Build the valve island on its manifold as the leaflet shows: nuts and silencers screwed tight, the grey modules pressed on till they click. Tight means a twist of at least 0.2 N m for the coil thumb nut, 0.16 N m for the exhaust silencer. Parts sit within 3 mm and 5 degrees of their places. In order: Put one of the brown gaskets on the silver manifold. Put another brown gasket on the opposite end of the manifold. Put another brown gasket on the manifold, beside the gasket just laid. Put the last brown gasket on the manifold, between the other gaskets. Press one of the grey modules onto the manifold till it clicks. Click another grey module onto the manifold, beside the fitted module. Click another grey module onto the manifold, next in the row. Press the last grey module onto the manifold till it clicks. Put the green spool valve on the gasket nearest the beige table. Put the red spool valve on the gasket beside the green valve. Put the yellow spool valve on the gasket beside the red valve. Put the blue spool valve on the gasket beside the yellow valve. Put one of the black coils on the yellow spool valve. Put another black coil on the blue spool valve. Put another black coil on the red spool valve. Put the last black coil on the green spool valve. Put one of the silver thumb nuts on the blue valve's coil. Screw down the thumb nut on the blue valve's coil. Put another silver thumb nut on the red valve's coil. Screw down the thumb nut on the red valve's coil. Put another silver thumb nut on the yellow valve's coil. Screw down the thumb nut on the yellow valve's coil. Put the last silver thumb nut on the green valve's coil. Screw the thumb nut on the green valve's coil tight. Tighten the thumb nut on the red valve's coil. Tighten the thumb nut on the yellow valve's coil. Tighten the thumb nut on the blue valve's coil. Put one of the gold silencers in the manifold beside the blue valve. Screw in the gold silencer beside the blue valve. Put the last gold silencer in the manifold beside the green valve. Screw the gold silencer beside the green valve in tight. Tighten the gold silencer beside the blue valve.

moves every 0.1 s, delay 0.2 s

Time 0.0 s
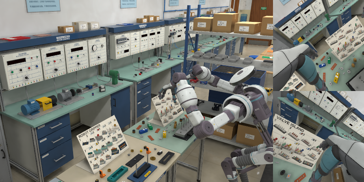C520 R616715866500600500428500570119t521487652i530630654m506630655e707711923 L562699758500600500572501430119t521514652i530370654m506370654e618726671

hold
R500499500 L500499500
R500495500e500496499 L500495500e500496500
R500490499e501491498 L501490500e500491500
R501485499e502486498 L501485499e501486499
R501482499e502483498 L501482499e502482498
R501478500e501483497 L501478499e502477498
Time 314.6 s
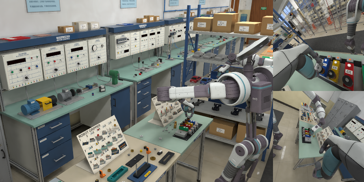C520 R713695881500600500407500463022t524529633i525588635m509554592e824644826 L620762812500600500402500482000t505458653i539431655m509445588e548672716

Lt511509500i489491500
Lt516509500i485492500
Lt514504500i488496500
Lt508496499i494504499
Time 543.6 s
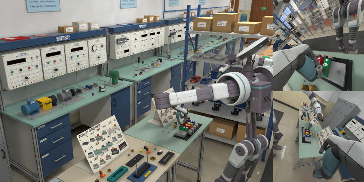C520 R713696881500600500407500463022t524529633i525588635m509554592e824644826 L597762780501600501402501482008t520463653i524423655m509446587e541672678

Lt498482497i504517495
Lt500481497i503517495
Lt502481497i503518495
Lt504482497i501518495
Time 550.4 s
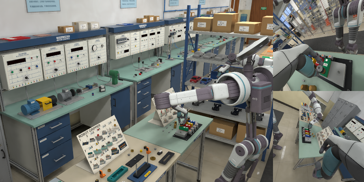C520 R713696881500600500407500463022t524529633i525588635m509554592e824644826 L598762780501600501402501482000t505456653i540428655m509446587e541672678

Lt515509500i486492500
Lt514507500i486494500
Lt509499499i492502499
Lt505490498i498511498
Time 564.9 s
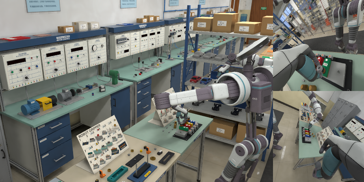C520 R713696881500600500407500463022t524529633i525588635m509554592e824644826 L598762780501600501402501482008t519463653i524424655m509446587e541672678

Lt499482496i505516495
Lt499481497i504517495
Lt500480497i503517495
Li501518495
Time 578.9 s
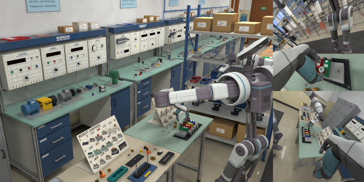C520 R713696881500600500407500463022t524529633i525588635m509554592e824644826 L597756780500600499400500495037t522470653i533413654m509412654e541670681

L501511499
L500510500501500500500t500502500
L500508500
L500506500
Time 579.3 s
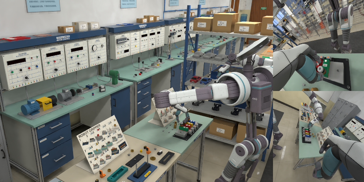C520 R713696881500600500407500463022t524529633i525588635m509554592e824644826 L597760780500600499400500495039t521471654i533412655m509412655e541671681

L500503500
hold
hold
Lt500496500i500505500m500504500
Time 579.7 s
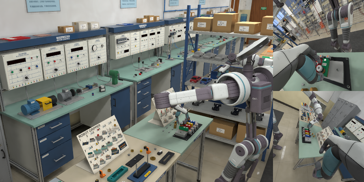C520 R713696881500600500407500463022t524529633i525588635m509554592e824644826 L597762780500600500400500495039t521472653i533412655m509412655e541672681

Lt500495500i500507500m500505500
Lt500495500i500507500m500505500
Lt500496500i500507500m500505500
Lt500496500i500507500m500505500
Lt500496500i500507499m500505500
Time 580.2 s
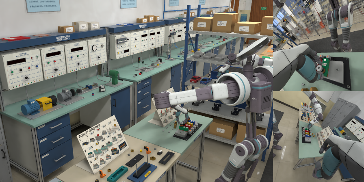C520 R713696881500600500407500463022t524529633i525588635m509554592e824644826 L597762780500600500400500495028t522467653i533419655m509418655e541672681

Lt500496500i500502499m500505500
Lt500496500m500505500
Lt500501500m500506500
Lt500499500m500501500
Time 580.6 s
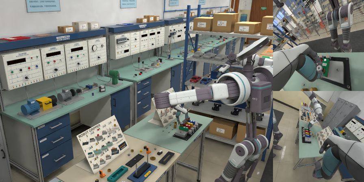C520 R713696881500600500407500463022t524529633i525588635m509554592e824644826 L597762780500600500400500495019t522463654i534423655m509424655e541672681

Lt500490497i499506498m500504497
Lt502480494i499510497m499508495
hold
L500500500500503500500t501483495
L500499500500508500500t501483495i498510497
L500499500500512500500m500508497
L500500500500514500500t501482495
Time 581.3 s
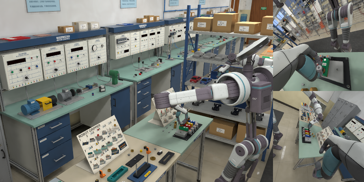C520 R713695881500600500407500463022t524529633i525588635m509554592e824644826 L597762780500600500400500496016t522461653i534424654m508426654e541672682

L500500500499514500500
L500499500499514500500t500481494i498511497e502499516
L500500500500514500500t500479493i498512496m500509496
L501500499500514500500t500477493i497514496
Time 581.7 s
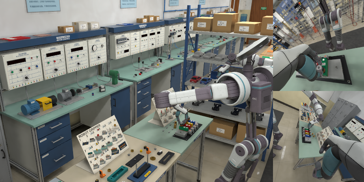C520 R713696881500600500407500463022t524529633i525588635m509554592e824644826 L597762780500600500401500514015t523461653i534424655m508427654e542673687

L501500498499514500500t500478493i497515495
L500500499499514500500
L500500498500512500500
L500500498500509501500
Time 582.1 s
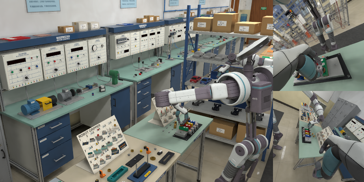C520 R713696881500600500407500463022t524529633i525588635m509554592e824644826 L597762780500600500406500534014t523460653i534423655m508428654e543674693

L500500498500506501500
L500500498500505500500e500496506
L499500498500505500500t497478492m500506497e500496505
L499500498499505500500
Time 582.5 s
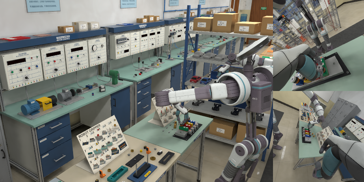C520 R713696882500600500407500463022t524529633i525588635m509554592e824644826 L597762780500600500411500546013t524460653i534423655m508429653e544674696

L499500498499505500500
L499500498500505500500
L499500497500505500500
L499500497500505501500
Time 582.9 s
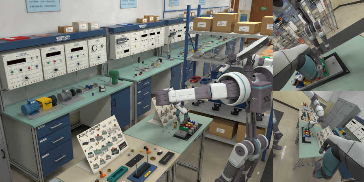C520 R714696882500600500407500463022t524529633i525588635m509554592e824644826 L597762780501600500414501551013t524460653i534423655m508429653e544673699

L499500498500506501500
L499500498500506500500
L499500498500505500500t496478493m501505498
L499500497500505500500
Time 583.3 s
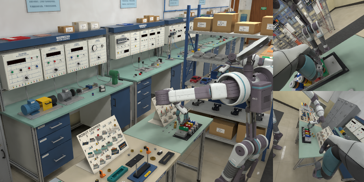C520 R714696882500600500407500463022t524529633i525588635m509554592e824644826 L597762780500600500418500557013t524460653i534423655m508429653e544673700

L499500497500505500500
L499500497499505500500
L499500498499505500500
L499500497500506500500t496478492
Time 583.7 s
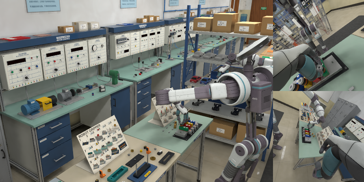C520 R713696882500600500407500463022t524529633i525588635m509554592e824644826 L597762780500600500422500563014t524460653i534423655m509429654e545674702

hold
L499500497500503501500
hold
L500500499500500500500
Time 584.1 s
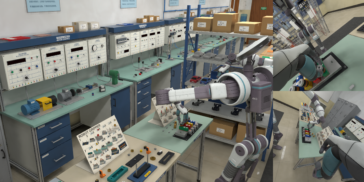C520 R713696882500600500407500463022t524529633i525588635m509554592e824644826 L597762780501600500426500567014t524460653i534423655m509429654e545674703

hold
Lt495478492m500504498
hold
hold
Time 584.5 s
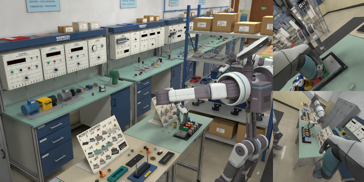C520 R713696881500600500407500463022t524529633i525588635m509554592e824644826 L598762780500600500426500567014t524460653i534423655m509429654e545674703

Lt495482494i498513496
Lt498493498i499505498m500501499
Lt500501500i500499500m500499500
hold
Li500499500m500499500
L499500499500500500500t499500500m500498500
Lt499502500i500498500m500497500
Lt499506499i499495499m501491500
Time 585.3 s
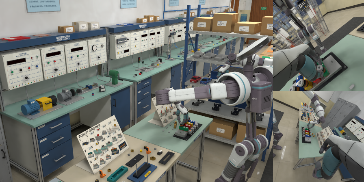C520 R713696881500600500407500463022t524529633i525588635m509554592e824644826 L598762780500600500426500567018t524462653i535421655m508428654e545674703

Lt499510499i499492499m501486500
Lt499507500m501487501
Lt499503500i500497500m500494500
Lm500500501
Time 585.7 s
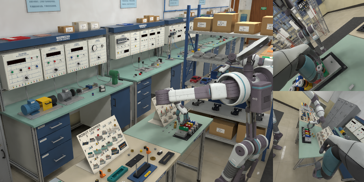C520 R713696881500600500407500463022t524529633i525588635m509554592e824644826 L597762780500600500426500567034t522470653i534415654m509415654e545674703

L501499500t499500500i500499500m500501500
L501492501500499500500
L501483502500497500500
L502484504500491500500
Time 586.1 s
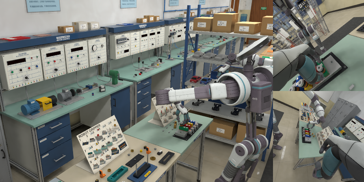C520 R713696881500600500407500463022t524529633i525588635m509554592e824644826 L598761780500600500426500567038t522471653i534413654m509413654e545674703

L505492507500485500500
L506498508500481500500
L505499509500480500500e498499491
L505500509500480500500e498498491
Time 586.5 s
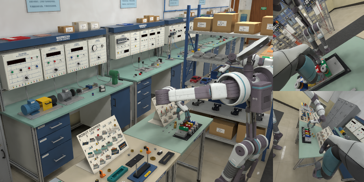C520 R713696881500600500407500463022t524529633i525588635m509554592e824644826 L599756782500600500416500555039t521472653i534412654m509413654e544672701

L506500509500480500500e498499490
L507501509500480499500e498501489
L506500509501480499500
L505500508501481500500
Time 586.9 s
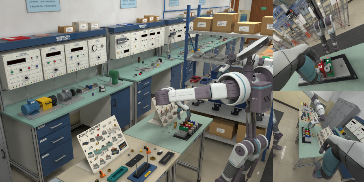C520 R713696881500600500407500463022t524529633i525588635m509554592e824644826 L602756786500600499403500525039t521472653i534412654m509413654e543672697

L505500507501483500500
L504500506501486500500
L503500505501489500500
L502500503500494499500
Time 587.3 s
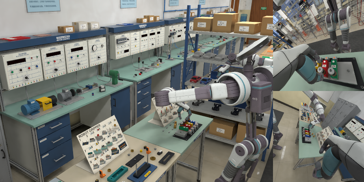C520 R713695881500600500407500463022t524529633i525588635m509554592e824644826 L604756789500600500400500503039t521472653i534412654m509413654e543673694

L501500501500498499500
hold
hold
L500504500
L500509500501499500500
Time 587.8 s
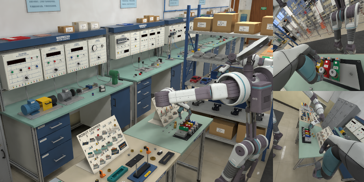C520 R713696881500600500407500463022t524529633i525588635m509554592e824644826 L604756790500600500400500495039t521472653i534412654m509413654e543673692

L500511500
L500510500e501501502
L500508501
L500506501
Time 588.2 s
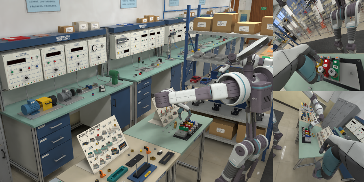C520 R713696881500600500407500463022t524529633i525588635m509554592e824644826 L604759790500600500400500494039t521472653i534412654m509413654e543674692

hold
L500501500
Lt500499500m500501500
Lt500496500i500504500m500505500
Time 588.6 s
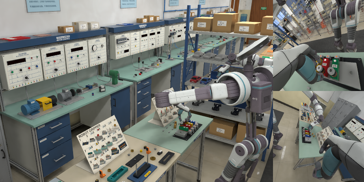C520 R713696881500600500407500463022t524529633i525588635m509554592e824644826 L605762791500600500400500494039t521472653i534412654m509413654e543675693

Lt500496500
Lt500496500i500504500m500505500
Lt500497500i500504500m500505500
Lt500497500i500504500m500505500
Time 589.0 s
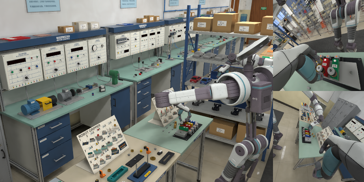C520 R713696881500600500407500463022t524529633i525588635m509554592e824644826 L605762791500600501400500494032t521469653i534415654m509417654e543675693

Lt500497500i500504500m500505500
Lt500496500i500504500m500505500
Li500504500m500505500
Lt500496500i500504500m500505500
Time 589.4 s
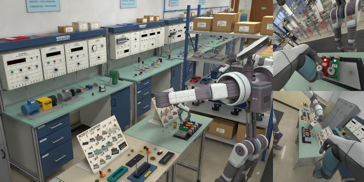C520 R713696881500600500407500463022t524529633i525588635m509554592e824644826 L605762791500600501400500494024t522465653i534420654m509423654e543675693

Lt500501500i500504500m500500499
Lt500495499i500501500m500503499
Lt501486496i499505498m499507497
Lt501482495i499506498m499509497
hold
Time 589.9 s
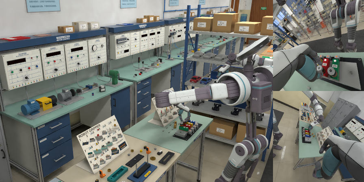C520 R713696881500600500407500463022t524529633i525588635m509554592e824644826 L605762791500600501400500494018t522463653i534423655m509426655e543675693

L500500500500501501500i499507498m500509497
L500500500500506501500t501484495
L500500500500511500500m499509496
L500500500499513500500
L500500500499514500500t500482495i498509497
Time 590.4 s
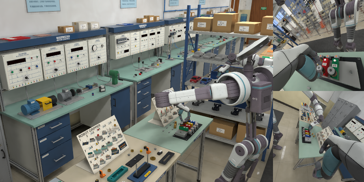C520 R713695881500600500407500463022t524529633i525588635m509554592e824644826 L604762791500600501400500500016t522462653i534424654m509427655e544675695

L500500500500514500500t500480494i498510497m500509496
L500499500500514500500t499483495i498509497m500507497
L501499499500514501500e502498516
L501500499499514501500t499481494i498511496m500508496
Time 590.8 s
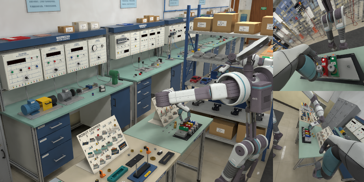C520 R713696881500600500407500463022t524529633i525588635m509554592e824644826 L604762791500600501401500517015t523461653i534423654m508428654e545676699

L500500499499514500500t500479493i498512496m500509496
L500499499500514500500t500477492i498513496
L500499498500514500500
L500499498500513501500t499478493m500507497
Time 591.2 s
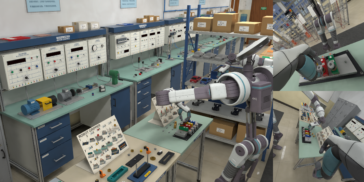C520 R713696882500600500407500463022t524529633i525588635m509554592e824644826 L605762791500600500407500536014t523461653i533423654m508430653e546676705

L500500498499510501500
L499500498499507501500e502496508
L499500498500506500500
L499500498500506500500t496478492m500506497
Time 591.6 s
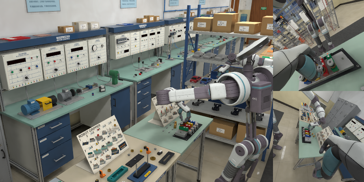C520 R713696882500600500407500463022t524529633i525588635m509554592e824644826 L605762791500600501414500552013t524460653i533422655m508430653e547676709

L499500497500505500500
L499500498500505500500
L499500498500505500500
L499500498499505501500
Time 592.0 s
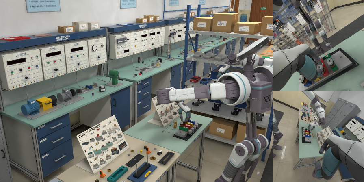C520 R713696881500600500407500463022t524529633i525588635m509554592e824644826 L605762791500600501418500558013t525460653i533422655m508430653e548676712

L499500498499505501500t495479492i498515495
L499500498500505500500
L500500500500499500500
Lt494479493m500505498
